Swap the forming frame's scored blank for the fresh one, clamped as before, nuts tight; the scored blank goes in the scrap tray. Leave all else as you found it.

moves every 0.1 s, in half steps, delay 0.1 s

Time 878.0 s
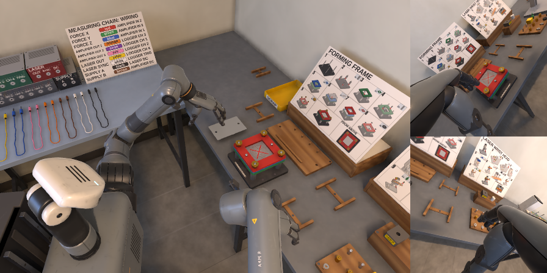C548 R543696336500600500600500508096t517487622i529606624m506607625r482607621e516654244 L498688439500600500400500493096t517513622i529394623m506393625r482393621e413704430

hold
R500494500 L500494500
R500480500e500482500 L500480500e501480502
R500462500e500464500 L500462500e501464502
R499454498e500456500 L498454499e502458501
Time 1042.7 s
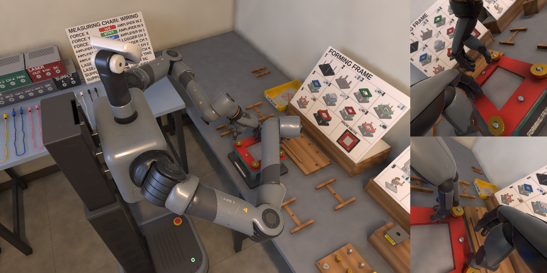C548 R574723445500600500530500595045t518516624i526578625m506578625r485578621e537687337 L541723449500600500401500483073t506511620i526422625m506422625r485422621e459673517

R526500474t500498500 L501500465t510475504
R515500469 L487500468t516471504
R507502465t499493500 L480506472t518471502
R499506465t499490501 L479510485t518473500
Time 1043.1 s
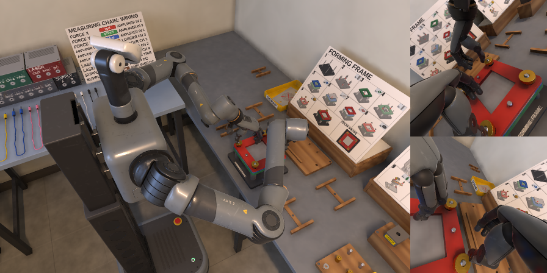C548 R579723441501600500531500595037t517525623i526578625m506578625r485578621e537686335 L539722443499600500401499485059t505497622i526422625m506422625r485422621e463674514

R485506473501500502500t500486501 L481512497t519475499
R474506486t502486501 L482514511t516477498
R469502502t503491500 L488512526t510482497
R471500514t502498500 L493504537t502493498
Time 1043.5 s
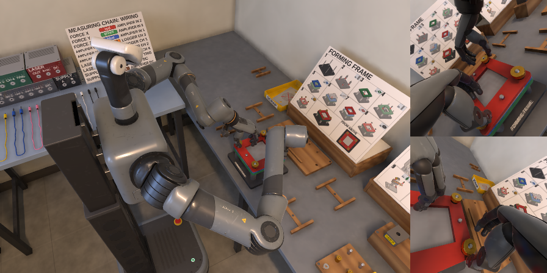C548 R576723435500600500532500595050t516511624i526578625m506578625r485578621e535686329 L535723442499600500401499485035t526473622i526422625m506422625r485422621e461675515

R473500522500498500500t500504500 L496502540t500501500
R482500526t500506500 L506500540t494505502e479484514
R492500531t500507500 L518500537t488508503
R505500536t500508500 L527502530t483509503
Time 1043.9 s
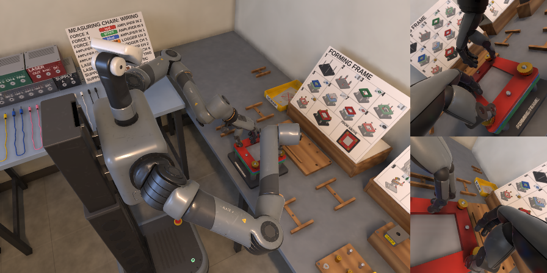C548 R571723438500600501531499595051t517510624i526578625m506578625r485578621e535687330 L536723446500600499401500485035t538473621i526422625m506422625r485422621e457674518

R518500537t500510500 L531504525t479507502
R529502530t498512500 L530504513t477505502
R537502515t496511499 L523504500t476505501
R538500494t494508499 L508504477t484508500
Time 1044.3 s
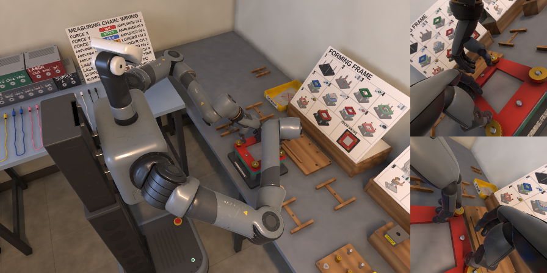C548 R574723445500600500531500595044t519517624i526578625m506578625r485578621e537687337 L542723448500600500401500483041t520479624i526422625m506422625r485422621e460674516

R528498474t498499500 L496500464t489506499
R518498458500502500500t500496500e496490470 L483498461t495505499
R507498457t501495500e495490464 L470498467500502500500t499507500
R492498461 L458500482t504512501
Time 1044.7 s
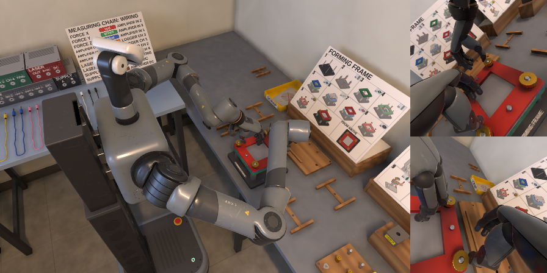C548 R580724439500600500531500595042t516519623i526578625m506578625r485578621e538686335 L541723442500600500401500484037t507476622i526422625m506422625r485422621e464675514

R477498467t501503500i500497500m500497500r500497500 L449504497t506507502i500503500m500503500r500503500
R460498475t500505500i500495500m500495500r500495500 L445506513t505509503i499506500m500505500r500505500e466494519
R452500484500492500500i500495500m500495500r500495500 L451506526t501506502m500505500r500505500
R469504492500456500500t500505500m500498500 L473504522t500496499i500503499m500501499
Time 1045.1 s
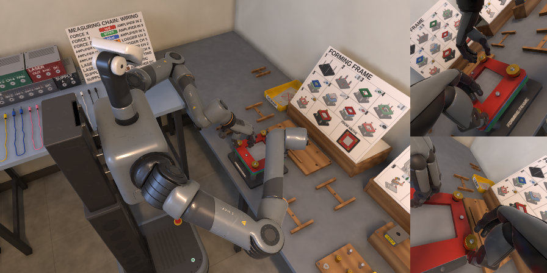C548 R575724432500600500531500595037t517520623i526574625m506574625r485574621e535685327 L532724441500600500401500485036t516478623i526426625m506425625r485425621e461675516

R493504496498422501500t500500501i500498500m500498500r500498500 L492504508t500498500i500503500m500502500r500502500
R503500497501434502500t500505500i500495500m500495500r501494500 L502502501501494502500t500496500i500505500m500506500r500505500
R502498499502466501500i500495500m500495500 L502500499500490500500m500510500r500505500
R498498501500492500500t500505500i499495500m500495500r501494500 L498498501500498500500t500497500i499506500m500505500r500505500
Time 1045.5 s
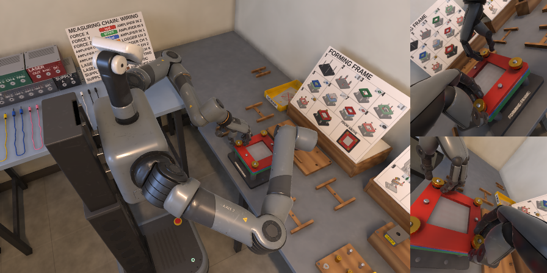C548 R572724431500600500489500599029t517524624i526569625m506570625r485569621e536683328 L530724443500600500402500482028t517475623i526431625m506430625r485430621e457675518

R498498501500510500500t500504500i500495500m500495500r500495500 L498498501500512500500t500501500i500503500m500502500r501506500
R501500502498546501500t500504500m500499500 L498500501500546500500t501493498i500504499m500501499r501506500
R501502502498582501500t500503499i500498499m500498499r500496500e477534477 L498500501501582502500t501486496i500506497m500503498
R499500502499598498500t501511497i500494498m500496498 L496500501501600502500t502481495i499509497m500504498
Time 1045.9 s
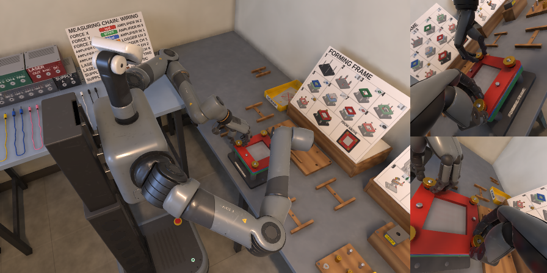C548 R572724432499600499510501599022t516527624i525565625m506567625r486563621e536683327 L530725443499600500400499504021t517472623i525435624m506434624r486437621e454673519

R501500502501604498500t503520494i499489497m500494498 L497498503500604500500t502481494i499510497m500506498e475426515
R503500503501598498500t503522492i499488496m500492497e488542524 L499498504498598501500t502481494i499511497m500507498
R504498501501588498500t504523492i499487496m500490497r500499500 L501498504498586501500t502483494i499512496m500508497
R504498501499578498500t505522493r500498500 L502496501498574501500t502481494i499514496m500510497r500502500
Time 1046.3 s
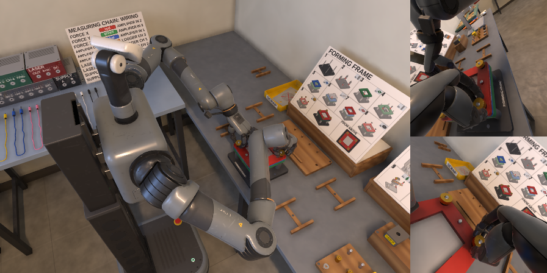C548 R572724432500600500575500567018t514530623i525562624m506567625r486561621e531692327 L529725444499600501430499571019t517469622i525435624m506433624r486438621e449659523

R504498501499548498500t506518495i499490497 L502496501498546501500
R504498499500518500500t507519494 L502496499500518500500m500509497r500501500
Rt508519494i499493498m500491497
Rt508516495i499494498m500492497
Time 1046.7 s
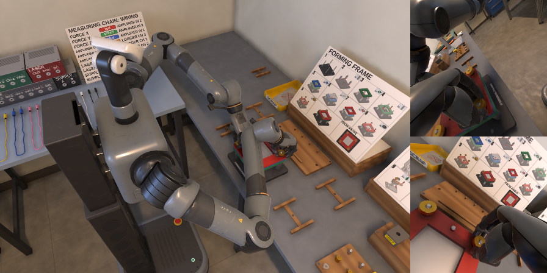C548 R572724433500600501591500542018t513529623i525561624m506567625r486559621e531697334 L529724444500600500452500588018t517470623i525436624m506434624r486440621e452656522

Rt508514496i500495498
Rt507513497m500493498
L500498500500498500500t500490497i500507498m500504499
Rt506515496 L499498498500494500500t500499500i500500501m500500501
Ri499494498m500493497 L499498498500474500500t500501500i500499500m500499500r500499500
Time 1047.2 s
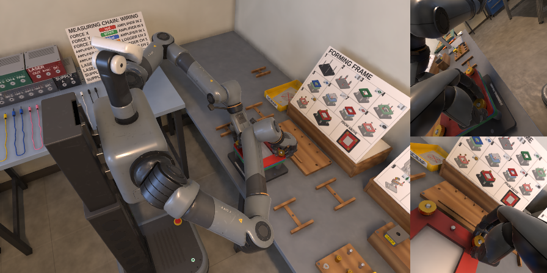C548 R572724433500600501591500542019t515529623i525562624m506567625r486559621e531697334 L529724444500600500452500587019t517470623i525435624m506434624r486440621e452656522

Re500502500 L499500498500448500500t500501500i500499500m500498500r500498500e475532509
L499502496500428500500t500501499i500498499m500498499r500497500e472576505
Rt506517495i499493498 L499502496500412500500t501502500i500497500m500497500r500496500e481590499
Rt506518495m500492497 L501500498499400498500t500506500i501494500m500495500r499491500
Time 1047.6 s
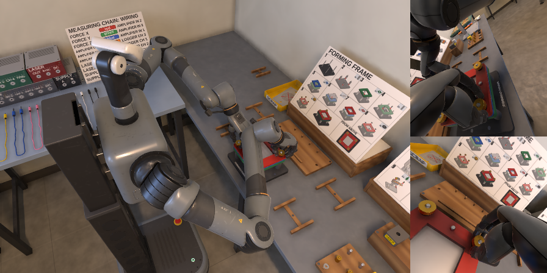C548 R572724433500600501591500542019t516529623i525562624m506566625r486559621e531697334 L529724444499600500425499566024t517473623i525433625m506432625r486438621e448663523

L503500497499394498500r499491500
L503500495501398498500t499498501i500503500m500503500r500503500
Rt506517495 L503500495501430498500m500505500r500505500
L501500498502468499500t500495500m500505500r501506500
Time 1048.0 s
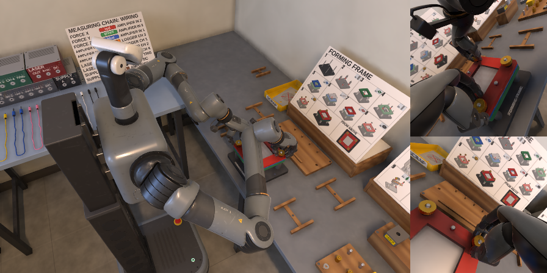C548 R572724433500600500591500542019t516529623i525562624m506566625r486559621e531697334 L530724444500600499400500495032t517477623i526429625m506428625r485430621e453679518

Lt500495500i500505500m500506500
L498502501500510500500t501497499i500501499m500501499r500503500
L498502501500542500500t501488497i500505499m500502499
L498502501501572502500t502480494i499509497m500504498
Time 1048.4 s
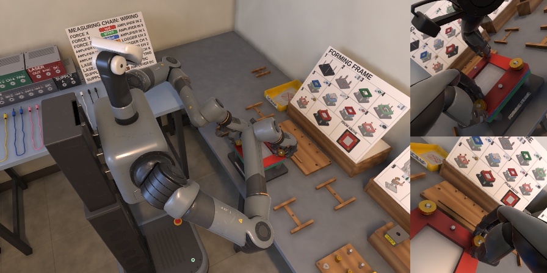C548 R572724432500600501591500542019t516529623i525562624m506566625r486559621e531697334 L530724443500600500401500484022t517473624i525435625m506433625r486437621e455681517

L498500501501588502500t502477492i499512497m500507498e458446528
L499500502500590500500t501478492i499512496
Rt507516495 L499500504500592500500i499513496m500508497r500501500
L501500504500586500500
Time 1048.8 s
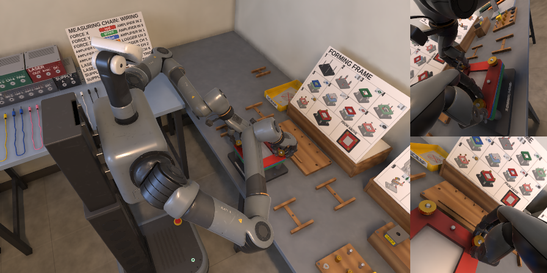C548 R572724433500600500590500543019t516529623i525562624m506566625r486559621e531697334 L529724443500600500409499542018t518469623i525435624m506433624r486438621e447671522

L502498501500556500500m500509497
L502498501498522501500
Lt498480493m500508498
Rt506518495
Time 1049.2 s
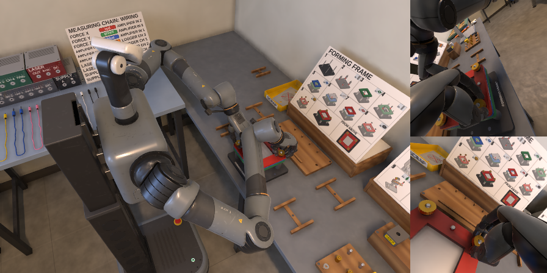C548 R572724432500600501590500543019t517529623i525562624m506566625r486559621e531697334 L529724444500600500435500576017t520468623i525436624m506434624r486439621e448664523

Rt505514496i499494498m500494498 Lt497484495i499510497m500506498
Rt502505499i500498499m500498499 L502498499t499494498i500504499m500502499
R502494499t500499500i500501500m500501500 L502494499t500501500i500499500m500499500
R501474498t500499500i500501500m500501500r500502500 L502474499i500499500m500499500r500498500
R501450496r500501500 L503448503r500499500
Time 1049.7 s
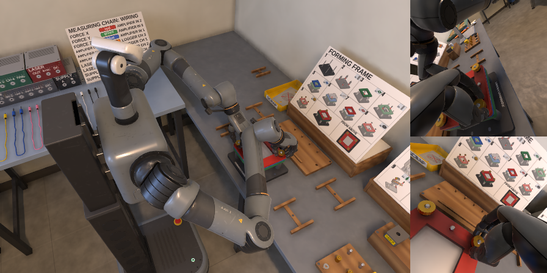C548 R572723432500600500591500542022t517527624i525564624m506567625r486559621e531697334 L529724444500600500435500576021t520471623i525434624m506432625r486439621e448664523

R502432477500494500500i500500499m500501500r500502500 L497430521t500499500m500499500r500499500
R505426455500484500500t500498500i500504500m500502500r499507500e507462457 L493424545500500500500t499504500i500497500m500498500r499493500e465446507
R508434430498476501500t500492500i501510501m500507500r499510500 L494434570500498500500t498510500i501491500m500492500r499489500
R510448413498472501500t500497500i500504501m500502500r499507500 L494448586t498504500i500497500m500498500r500495500
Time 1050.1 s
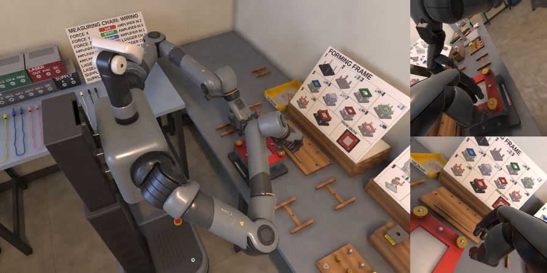C548 R573709425500600501587499549025t517526623i525566624m506569625r486565621e533692330 L529709451500600500435500576024t519472623i525433624m506431625r486434621e444656524

R511460410500472500500t500494500i501506500m500506500r499509500 L493458591501498502500t498507500i501495500m500495500r499494500
R511466418500474500500t500499500i500502500m500502500r500504500 L493464583501498502500t499503500i500498500m500498500r500497500
R508474438499480502500t500493500i501507500m500507500r499507500 L494474564t499509500i501492500m500492500r499492500
R506482459499486502500t500489500i501511500m500510500r499511500 L496482547501498502500t499512500i501488500m500488500r499488500
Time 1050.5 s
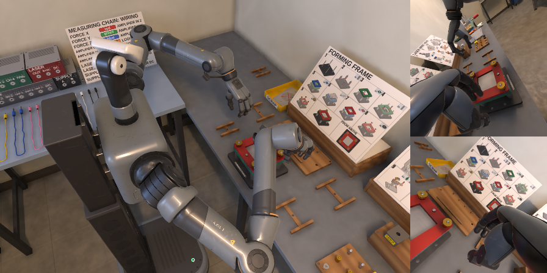C548 R576700407501600500576499565037t517521623i526573625m506575625r485574621e527685312 L528700469500600500434500575037t517480623i526426624m506425625r485426621e432649525

R503492481t500484500i501515500m500515500r499515500 L500492525t500516500i501485500m500485499r499485500
R502498493500498500500i501512500m500511500 L500498508m500491500
Rr499506499 Lm500496500
Lt500502500
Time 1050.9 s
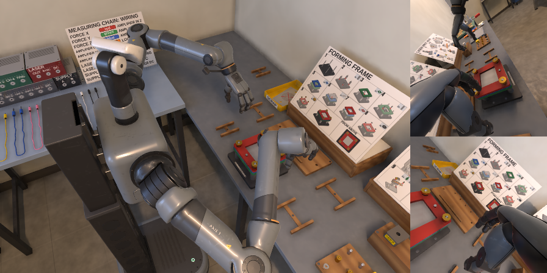C548 R576699403500600500572500569067t517505624i527589625m506590625r484589621e524682307 L527699473500600500433500574068t517495623i527411625m506410625r484411621e430647525

Rr500501500
hold
hold
hold
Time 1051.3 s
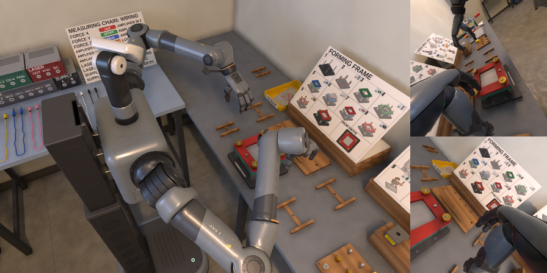C548 R576699403500600500572500569070t516504623i527590625m506590625r484590621e524682307 L527699473500600500433500574070t517497623i527410624m506410625r484410621e430647525

hold
hold
hold
hold
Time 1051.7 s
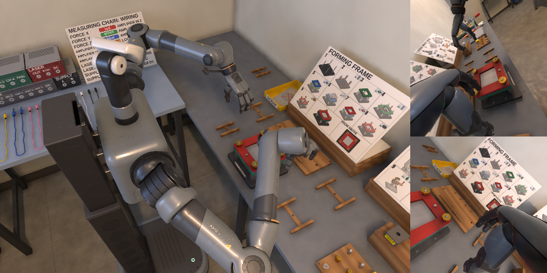C548 R576699403500600500572500569070t516504623i527590625m506590625r484590621e524682307 L527699473500600500433500574070t517497623i527410624m506410625r484410621e430647525

done
